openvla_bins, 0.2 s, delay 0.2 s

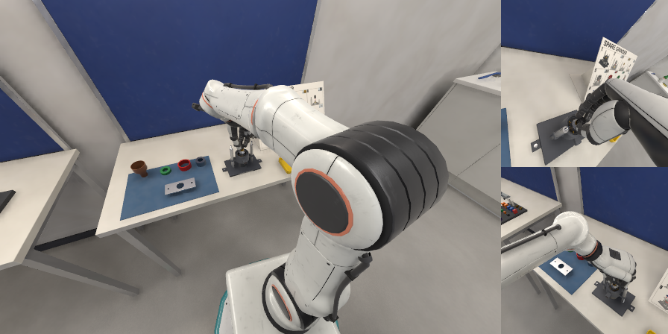R -42 -100 740, 0 70 72, 50 -62 60, 8, tips 20 51 176, 34 79 177, 10 82 178, -14 61 80, -31 59 72. Camera 592, 0 -70 -72

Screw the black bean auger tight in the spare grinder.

128 128 128 128 128 128 36 128 124 128 128 132 128 128 131 128 128 127 129 128 127 129
